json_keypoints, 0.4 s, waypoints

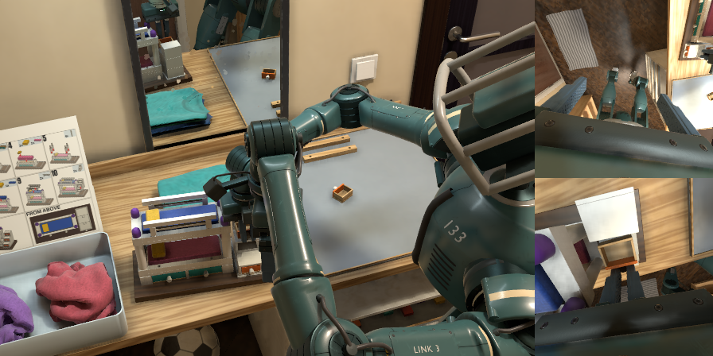R 490 -226 126, 0 0 -100, -95 -30 0, 10. L 406 95 435, 0 0 -100, 0 -100 0, 110. Base. Camera 337 821 1205, 8 -75 -65, -100 -9 -1
{"right": {"points": [490.7, -226.1, 245.8, 504.8, -221.4, 125.7, 475.9, -230.6, 125.8]}, "left": {"points": [405.6, 95.1, 554.9, 405.6, 30.0, 434.9, 405.5, 160.0, 434.9]}, "base": [0.0, 0.0, 0.000]}

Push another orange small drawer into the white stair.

{"right": {"points": [490.6, -232.9, 245.3, 499.9, -229.4, 125.3, 480.7, -236.3, 125.3]}, "left": {"points": [405.8, 95.3, 554.6, 405.9, 30.3, 434.7, 405.7, 160.3, 434.6]}, "base": [0.0, 0.1, 0.000]}
